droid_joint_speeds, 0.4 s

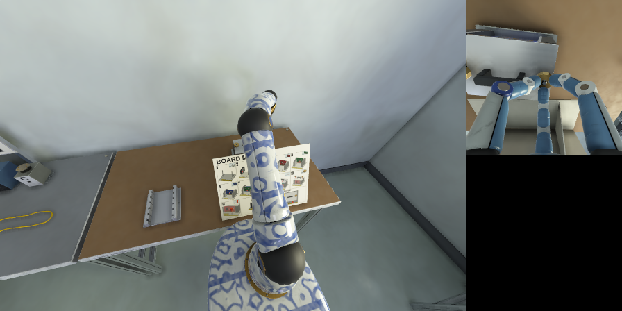R joints -2 52 -37 68 31 69 86, 611 -174 979, 0 1 -100, -52 -85 -1, 13, tips 0 -14 146, 15 9 147, -12 5 146. Torso joints 573. Base. Camera 16 132 1595, 64 -16 -75, -24 -97 0

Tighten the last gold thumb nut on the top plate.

[0.00, -0.02, -0.02, -0.04, 0.00, 0.06, 0.07, 0.85, 0.000, -0.015, 0.002, 0.011, 0.007, -0.001, -0.003, 0.014, -0.004, 0.000, 0.000, 0.000, 0.000]
